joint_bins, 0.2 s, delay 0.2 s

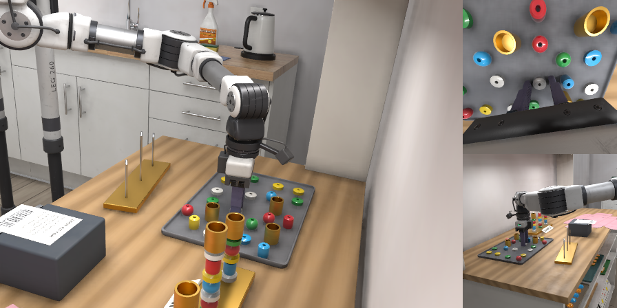R joints -53 84 94 88 97 86 121, 796 80 20, 0 1 -100, 39 -92 0, 35. Torso joints 637. Base. Camera 1141 -587 436, -45 81 -37, 85 52 9

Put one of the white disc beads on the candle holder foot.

128 128 128 128 128 128 128 49 128 128 128 128
